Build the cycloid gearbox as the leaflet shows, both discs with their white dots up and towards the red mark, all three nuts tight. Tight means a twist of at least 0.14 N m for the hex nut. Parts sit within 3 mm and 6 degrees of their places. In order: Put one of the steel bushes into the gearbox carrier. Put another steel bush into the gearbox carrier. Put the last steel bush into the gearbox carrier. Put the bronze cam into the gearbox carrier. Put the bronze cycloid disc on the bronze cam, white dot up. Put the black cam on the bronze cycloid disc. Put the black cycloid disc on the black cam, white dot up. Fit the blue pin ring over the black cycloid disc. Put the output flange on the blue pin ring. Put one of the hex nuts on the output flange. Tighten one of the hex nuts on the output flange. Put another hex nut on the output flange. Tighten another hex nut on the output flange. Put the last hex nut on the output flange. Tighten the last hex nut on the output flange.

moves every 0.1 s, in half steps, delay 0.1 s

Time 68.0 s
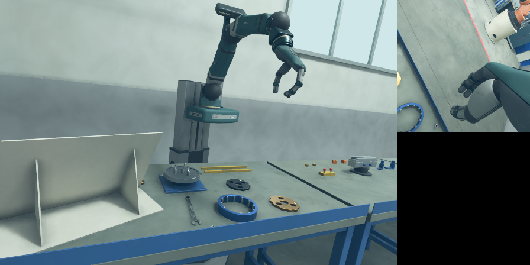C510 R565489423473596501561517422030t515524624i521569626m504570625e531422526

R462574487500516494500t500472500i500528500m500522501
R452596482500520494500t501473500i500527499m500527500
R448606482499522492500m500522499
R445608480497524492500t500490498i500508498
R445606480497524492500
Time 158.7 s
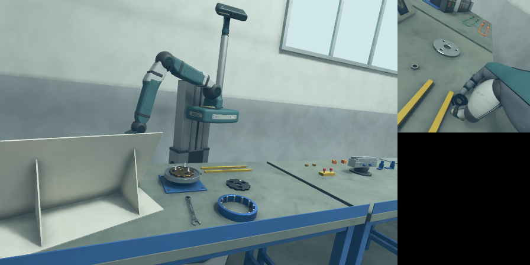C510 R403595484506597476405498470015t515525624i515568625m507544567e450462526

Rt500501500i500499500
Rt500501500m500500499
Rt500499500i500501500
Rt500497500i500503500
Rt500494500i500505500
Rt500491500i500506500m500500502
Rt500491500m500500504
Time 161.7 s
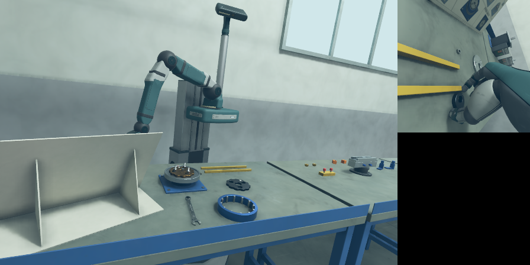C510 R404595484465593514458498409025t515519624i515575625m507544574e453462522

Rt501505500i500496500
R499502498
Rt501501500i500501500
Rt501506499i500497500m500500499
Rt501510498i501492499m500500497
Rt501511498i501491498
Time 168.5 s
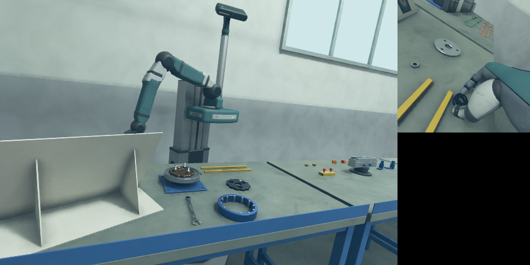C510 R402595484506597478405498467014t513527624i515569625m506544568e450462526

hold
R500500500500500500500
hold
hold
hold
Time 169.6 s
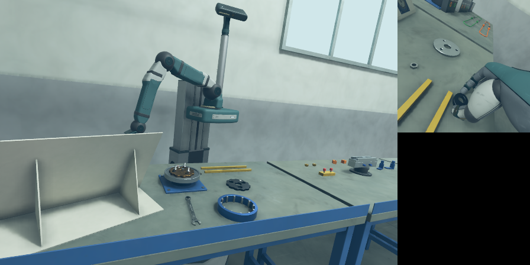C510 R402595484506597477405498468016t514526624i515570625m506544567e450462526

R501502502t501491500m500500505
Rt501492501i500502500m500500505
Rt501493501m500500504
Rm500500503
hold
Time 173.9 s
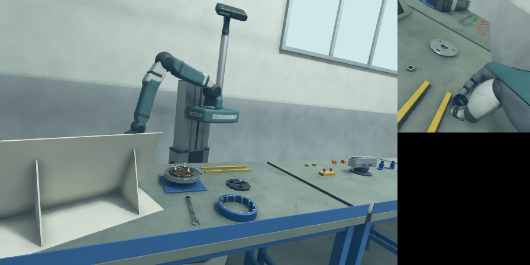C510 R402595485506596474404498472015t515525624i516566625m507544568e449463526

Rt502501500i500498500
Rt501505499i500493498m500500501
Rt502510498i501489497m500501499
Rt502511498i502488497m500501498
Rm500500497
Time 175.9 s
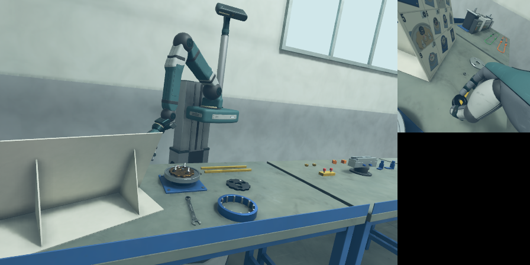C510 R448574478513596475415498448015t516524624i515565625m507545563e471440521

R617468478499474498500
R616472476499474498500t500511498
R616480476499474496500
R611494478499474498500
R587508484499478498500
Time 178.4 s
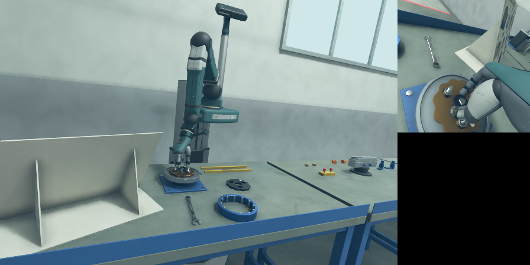C510 R488580472520598493443505418015t515524624i515565625m507544565e494440508

hold
Rt500502500i500498500
Rt500499500i499500500
Rt500498500i500503500
Rt500496500i500505500
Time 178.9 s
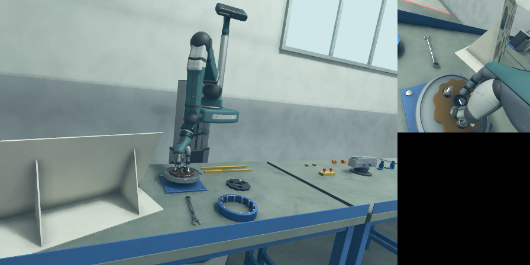C510 R488580472520598493443505418017t515522624i515566625m507544566e494440508

hold
Rt500499500
hold
Ri499503501
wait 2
Ri500504500
hold
Rt500501500i500503500
R500488500t500498500i500508500m500499504
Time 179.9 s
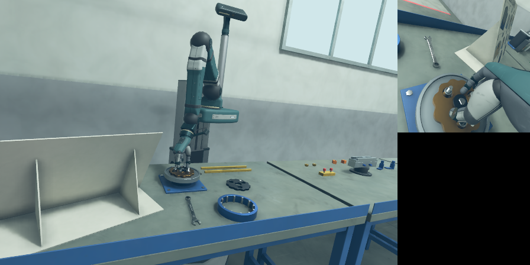C510 R488580472520598492443505418022t515520624i515570625m507544566e494440508

R500464500i500509500m500500506
R524452503501490502500i500504500m500500506
R559452508502476506500i500499500m499500504
R592470510503464508500m499500503
R611498510501456510500m500500502
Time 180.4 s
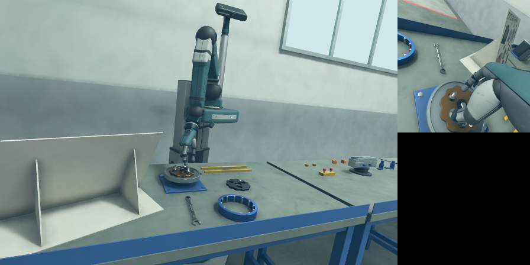C510 R496570473518598495453504412026t515518624i515577625m506543573e499431514

R620518511499452511500
R625528513499450511500
R625530515499450509500
R627530515499448509500
R625530513497448509500
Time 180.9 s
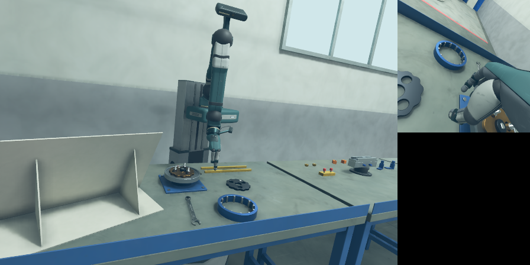C510 R527576477508600501497501400026t515518624i515576625m506543574e518434509

R621530515497452509500
R602526515498460507500
R573518511497472503500
R545510508498484501500
R520504504
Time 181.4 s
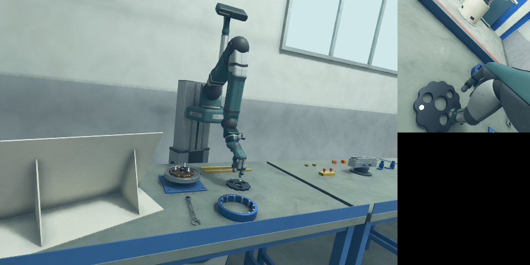C510 R551582480500600500532500405026t515518624i515576625m506543574e537441507

R507502502500498500500
hold
R503500501
R500508500497494505500
R497522499494482513500
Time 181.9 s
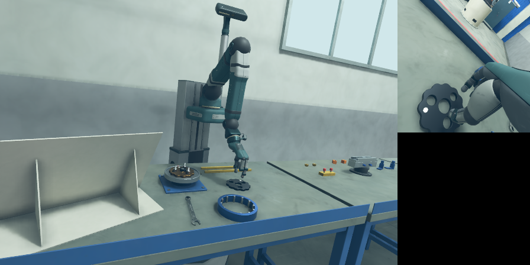C510 R553582480500600500535500406026t515518624i515576625m506543574e539441508

R494536496489472518500
R494546494487466523500
R495544497490472520500
R497534499495486510500
R500522500496488508500
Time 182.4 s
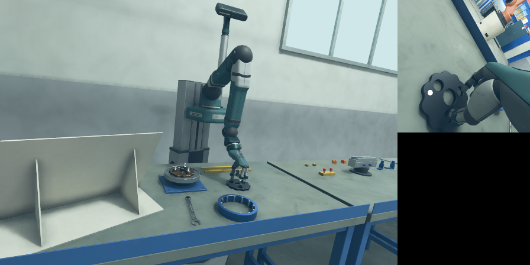C510 R551593479484598489556500417026t515518624i515576625m506543574e541451502

R504510499491480511500
R504502501486472515500
R505500503481468519500
R507502502477464520500
R507504502473464521500
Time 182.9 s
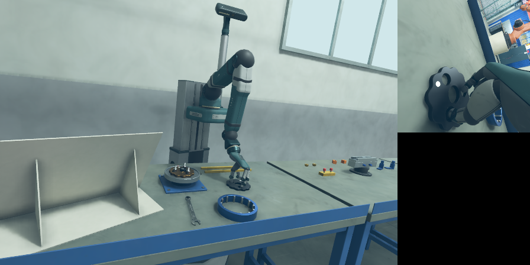C510 R551594478475593472574499433026t516518624i515575625m506543574e544456500

R508504504473466520500i500501501
R506504504473468520500t498499500
R504504505479478513500
Rt497498500i501501500
R503500501498498501500
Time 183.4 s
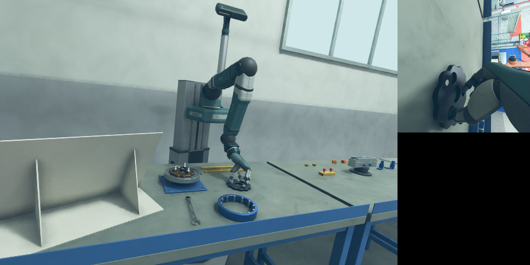C510 R552595478472579446589500454025t516519624i514575626m506543574e548464499

Rt497498500
Rt497498500i501502500
R500502500t497498500
R500498500
R503484501504504494500
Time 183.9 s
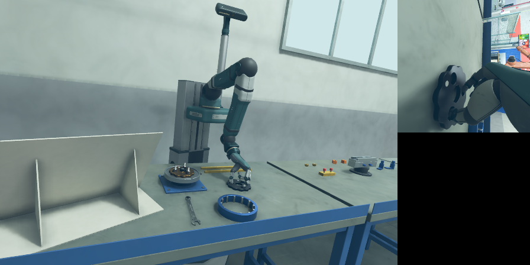C510 R552594478472579446589499454026t515518624i515576625m506543574e548465498

R504474501508514487500t499499500
R504480499517530469500t501501500i500499500
R506490498525546456500
R506496498530554450500
R506496498530556450500
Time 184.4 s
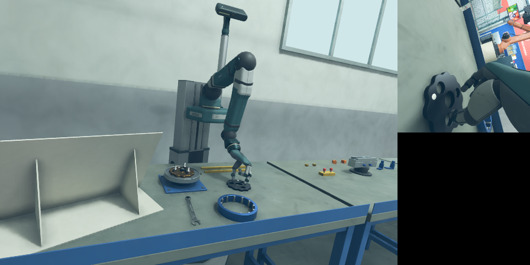C510 R554591479483592465571487431027t514517624i516576626m506543574e546458500

R504498501528556451500t501500500
R504500501526556451500
R503502501526558451500
R503502503526558451500
R503506503523554454500
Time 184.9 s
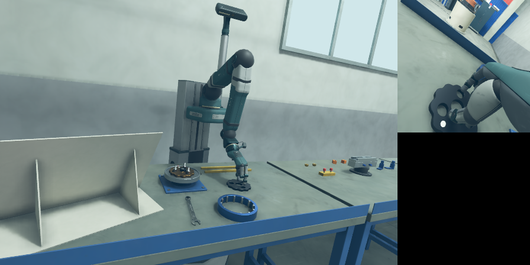C510 R556591480518598492518488402027t515518624i516576626m506543574e543456500

R501510504520544464500
R501516502512526479500
R500520500504508494500
R503512501502486512500
R505502503501470527500
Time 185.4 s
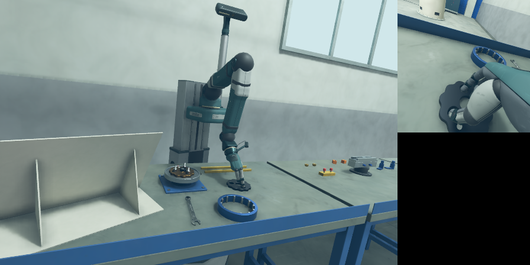C510 R558594481536593497491500400026t515519624i516576626m506543574e543460498

R506498504499458534500
R506498506496452537500i499499500
R507498508493448536500
R508498510489444535500t498498500
R506500511484444535500t497498500
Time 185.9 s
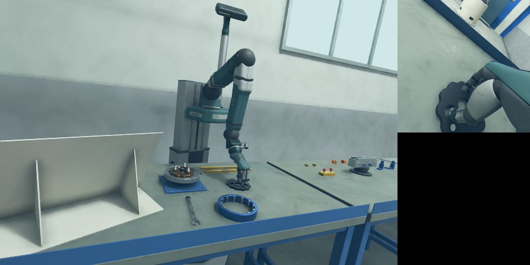C510 R558594482504600501534499406025t517519624i514575625m506543574e545455501

R504500511482444534500i501500500
R502502512478446530500
R502502512476450529500t496497501i501501500
R502504512477456525500t495497500i501501500
R502504512479466520500
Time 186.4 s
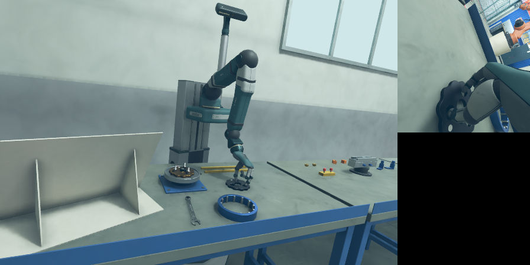C510 R557594484480595476574499433026t516518625i515575625m506543574e548455503

R501502508487480511500
Ri501501500
Rt497499500i501501500
R502502499
R502498499
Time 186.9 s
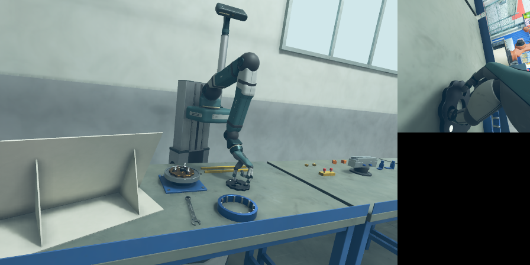C510 R557594485477591466582499443027t515517624i515575625m506543574e550458502

R499486503503504497500
R495476504508514491500t498500500i501502501
R485480507516532480500t501501500i500501500
R478490509524550471500t502501500i499499500
R474494511527558466500t502501500
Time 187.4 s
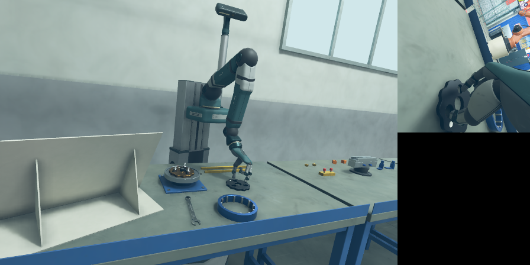C510 R555591487482596478570497429028t513517624i516577625m506543574e548453504

R475498513525556468500
R478500511520544477500
R484500508511530484500
R492500503506516492500
hold
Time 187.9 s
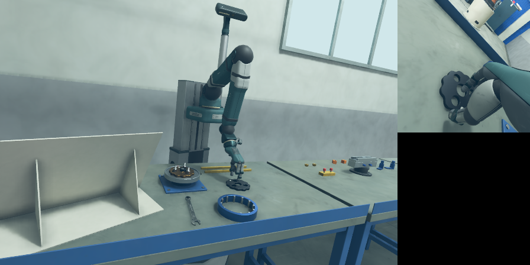C510 R551590490499600499537499407027t514517624i515576625m506543574e542451502

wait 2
Rt501499500i500502500
Rt501492501i500510501
Rt500482501i500518501
Rt500476500i500524499
Rt500479498
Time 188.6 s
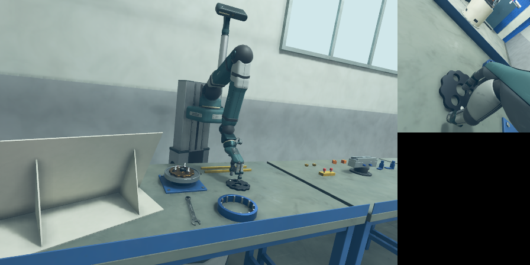C510 R550590490500600500535500406041t515509626i515586627m506543574e542451502

Ri500510497
hold
hold
hold
Rt500499500
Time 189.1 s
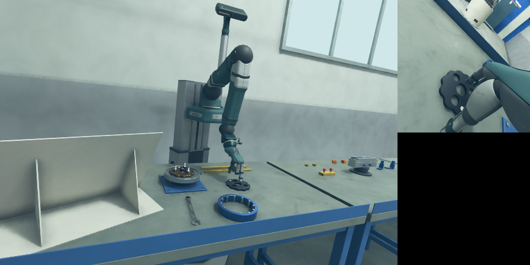C510 R550590490500600500535500406069t515488623i515601625m506543574e542451502

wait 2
Rt500505501i500497500
R497498499t500514501i500489500
R497500499498498501500
R499500498t500510500i500494498
R499500498t500506497i500492487
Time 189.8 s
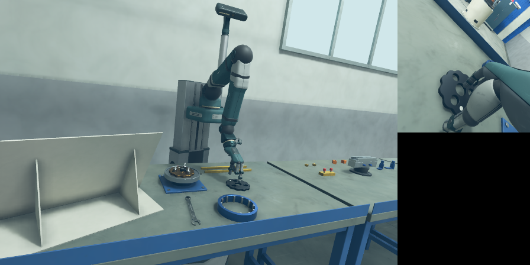C510 R550590490500600499536499407050t515501625i515590626m506543574e541451502

R499500498498500501500t500509491i501489482
R497502499498498501500t501512483i501494487
R497502499t501511493i500499503m500500499
R499504498t499500497i500500498m499500500
R499504498t499500499i500498498
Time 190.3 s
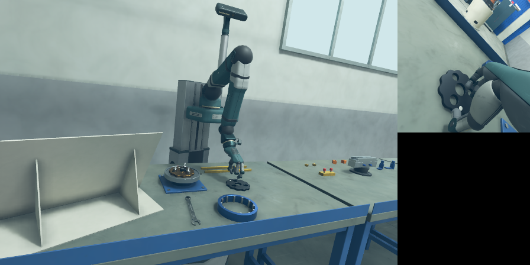C510 R550591490499600498536499407030t516516612i515580614m506543574e541451502

R499504498t500506497i501492495m500500498
R500504500t500500499i500499500m501500500
R500506500t500504499i500497499m501500498
R500508500t500497496i500504498m500500501
R498510501
